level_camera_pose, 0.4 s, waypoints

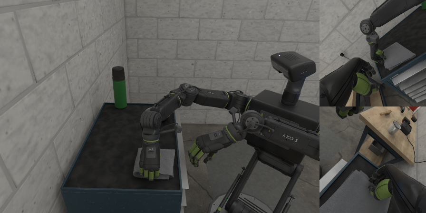R -7 646 609, 1 96 28, 0 28 -96, 8, tips 15 38 123, 21 61 125, 4 62 125, -13 59 121, -29 64 110. L 156 531 561, -17 99 0, 99 17 0, 26, tips 15 -26 124, 21 -67 125, 4 -68 126, -13 -68 122, -28 -70 109. Camera 673, 1 49 87, 100 -2 0
R498661402501596528500528404008t500500500i500500500m500500500r500500500l500500500 L539633390483599500599517500026t500500500i500500500m500500500r500500500l500500500

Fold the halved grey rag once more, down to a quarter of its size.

R498659402501598520500520402026t500488501i500506500m501506500r500508500l501504499 L539633390483599500599517500027t500501501r500501500
